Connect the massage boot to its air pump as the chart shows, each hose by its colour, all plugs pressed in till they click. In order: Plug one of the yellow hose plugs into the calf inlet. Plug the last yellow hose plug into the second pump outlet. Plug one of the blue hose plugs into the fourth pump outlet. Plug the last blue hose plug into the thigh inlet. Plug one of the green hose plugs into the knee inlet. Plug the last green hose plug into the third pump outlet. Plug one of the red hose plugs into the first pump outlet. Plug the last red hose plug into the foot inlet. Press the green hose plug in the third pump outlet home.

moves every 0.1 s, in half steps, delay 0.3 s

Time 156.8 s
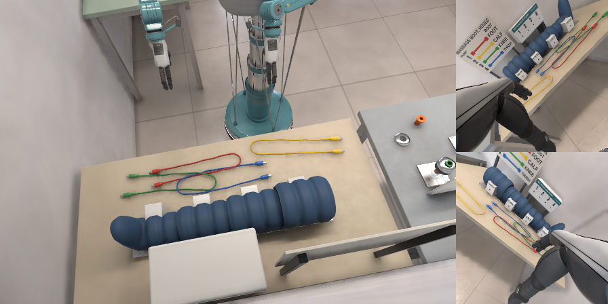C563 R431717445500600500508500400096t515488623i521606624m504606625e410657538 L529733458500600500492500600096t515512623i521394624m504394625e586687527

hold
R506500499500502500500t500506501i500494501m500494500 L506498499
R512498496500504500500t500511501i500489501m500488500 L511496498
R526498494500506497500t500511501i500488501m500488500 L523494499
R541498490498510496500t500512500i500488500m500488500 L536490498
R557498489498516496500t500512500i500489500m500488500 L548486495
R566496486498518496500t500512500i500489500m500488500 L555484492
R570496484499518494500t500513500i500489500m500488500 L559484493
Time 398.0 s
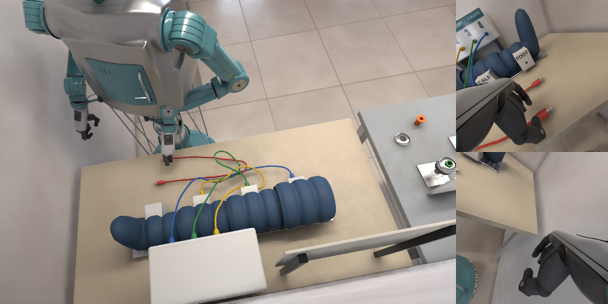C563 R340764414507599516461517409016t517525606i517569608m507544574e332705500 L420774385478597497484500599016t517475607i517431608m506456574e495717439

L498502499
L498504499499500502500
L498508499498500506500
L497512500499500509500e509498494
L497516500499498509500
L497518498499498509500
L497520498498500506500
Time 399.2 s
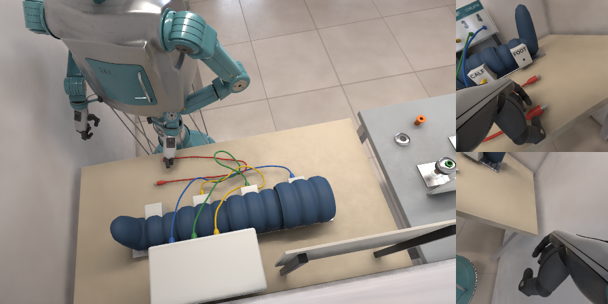C563 R340764414507599516461517409016t517525606i517569608m507544574e332705500 L419780384470595495483500599016t517475607i517431608m506456574e495717438

hold
hold
Lt500498500i500503500
Lt500495500i500505500
Li500505500
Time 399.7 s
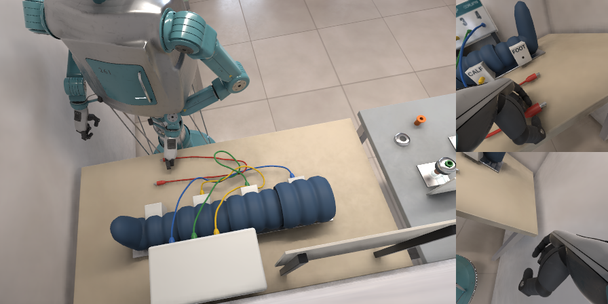C563 R340764414507599516461517409016t517525606i517569608m507544574e332705500 L419782384470595495483500599016t517475607i517431608m506456574e495717438

Li500505500
Li500505500
Lt500499500i500505500
Lt501498500i501505500
Lt500500499i500501499
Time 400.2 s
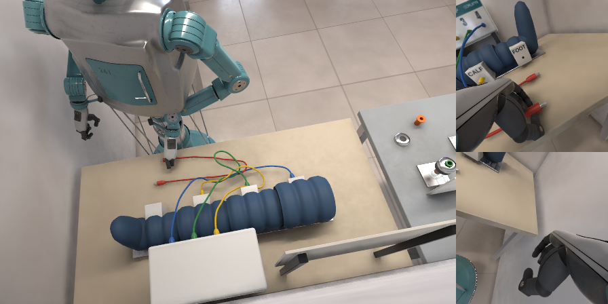C563 R340764414507599516461517409016t517525606i517569608m507544574e332705500 L419782384470595495483500599009t517470607i518437608m507456574e495717438

Lt501497498i501504498m500500498
Lt500494496i501506496m500500497
Lt501492496i502507496m500500497
Lt500492497i501509496m500500497
Lm500500497
Li501509496m500500497
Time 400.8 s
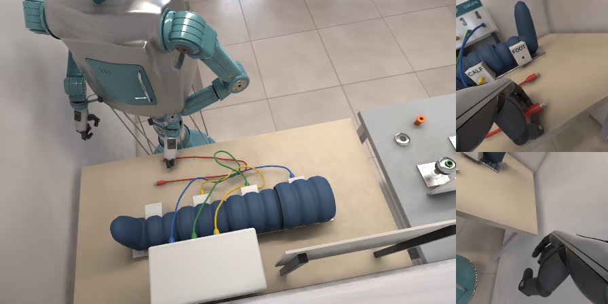C563 R340764414507599516461517409016t517525606i517569608m507544574e332705500 L419782384470595495483500599005t518469606i518440608m507456572e495717438

Lm500500497
hold
Lm500500497
hold
Lm500500497
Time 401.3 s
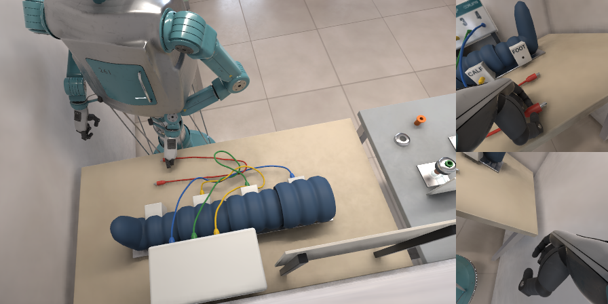C563 R340764414507599516461517409016t517525606i517569608m507544574e332705500 L419782384470595495483500599004t518468606i518441608m507456568e495717438

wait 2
L500496500t501492496i502510495m500499499
L501488498
L503476495502498501500
L507466493503494502500
L515462489506488502500
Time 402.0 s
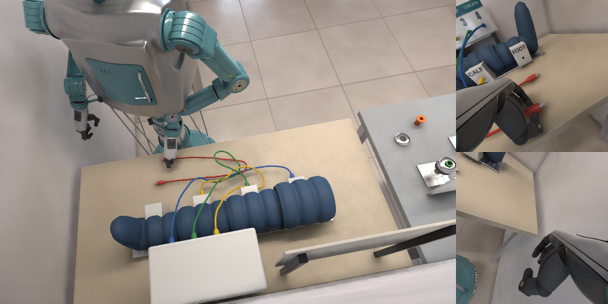C563 R340764414507599516461517409016t517525606i517569608m507544574e332705500 L419782384470595495483500599004t518467606i518441608m507456563e495717438

L522462486508484503500e512494496
L529464484509480504500
L532466483511478505500
L532466483512476504500
L530464482512476504500
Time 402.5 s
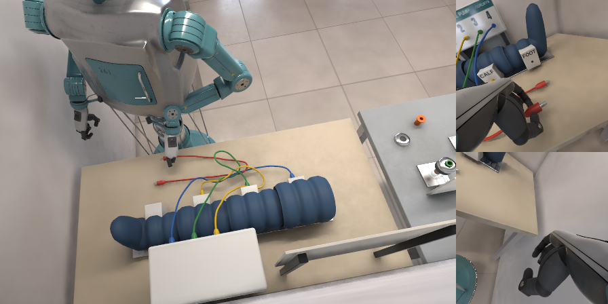C563 R340764414507599516461517409016t517525606i517569608m507544574e332705500 L423773381468595496474495596005t518467606i518441608m507455563e497716438

L530466482511476505500
L533468481511476505500
L538470485511474505500e506498495
L542472486509474504500
L548476485507476505500
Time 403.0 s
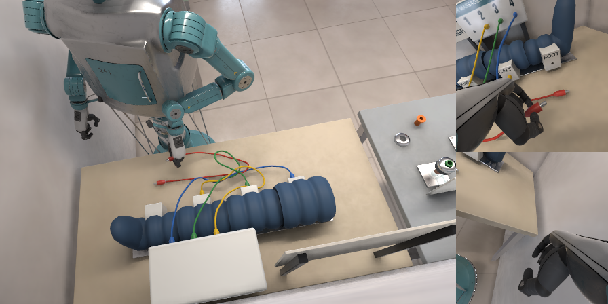C563 R340764414507599516461517409016t517525606i517569608m507544574e332705500 L431763376464593499454483587004t518467606i518441608m507455563e499715439

L550478484505476503500
L553480484505474503500
L555482485505474503500
L555482485505474503500e518488503
L553480484504474505500
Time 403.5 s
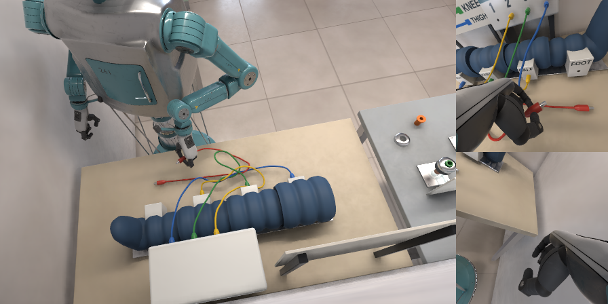C563 R340764414507599516461517409016t517525606i517569608m507544574e332705500 L443756372460592497436475573004t518467606i518441608m507455563e502713439

L553480484504474505500
L553480484504474505500
L553482484505476503500
L552482483503476502500e510494497
L553484484502476501500
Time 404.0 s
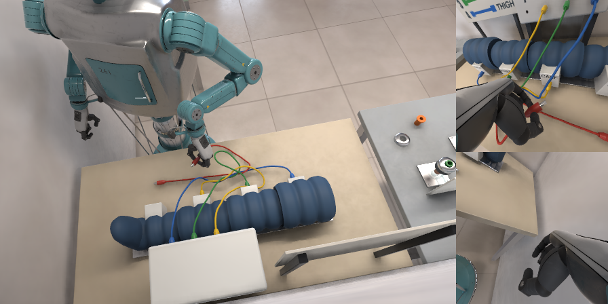C563 R340764414507599516461517409016t517525606i517569608m507544574e332705500 L457751367457590490422469554004t518467606i518441608m507455563e506710440

L555484485500476500500
L555486485500476500500
L555486485500476500500
L553486484498476499500e507496500
L552486485498476499500
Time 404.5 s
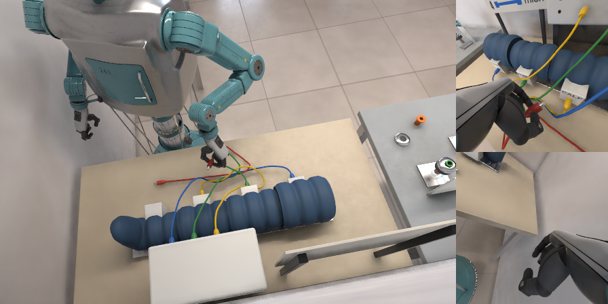C563 R340764414507599516461517409016t517525606i517569608m507544574e332705500 L472746363458589483413466535004t518467606i518441608m507455563e508709441

L553486484497476500500
L552484483497476500500
L548484480498478499500
L545484475498480499500e506504475
L538482468500480497500
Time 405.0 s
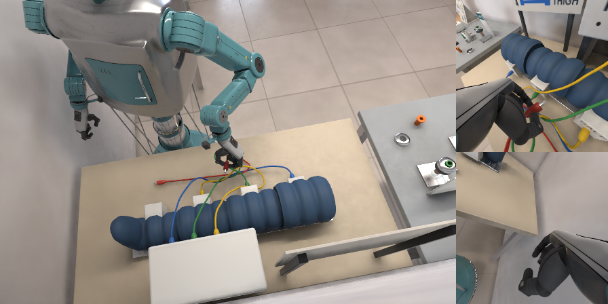C563 R340764414507599516461517409016t517525606i517569608m507544574e332705500 L486743358462589472407466516004t518467606i518441608m507455563e509708441

L528482461501482496500
L521482453499484494500
L516484450499486494500
L512484452501488496500
L512484459501490496500
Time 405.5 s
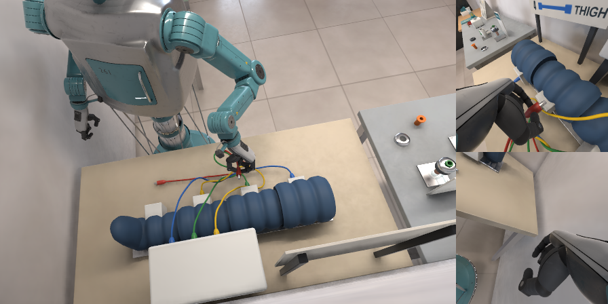C563 R340764414507599516461517409016t517525606i517569608m507544574e332705500 L496738349470589466405467499004t518467606i518441608m507455563e509710433

L508488471500492497500
L506494482e503494478
L503498492500498500500
hold
hold
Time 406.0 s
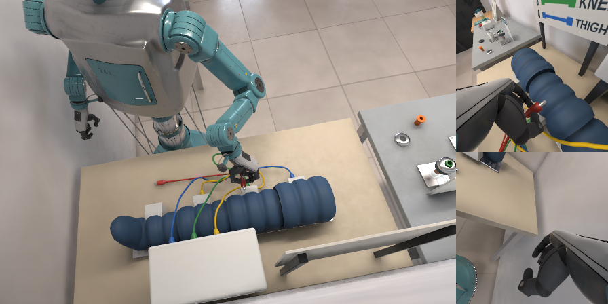C563 R340764414507599516461517409016t517525606i517569608m507544574e332705500 L499734339476590463405470489004t518467606i518441608m507455563e508711418

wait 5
L499500494
L498500489t499492496i502511494
L496498482501502498500
L493496475
L491496467500504497500
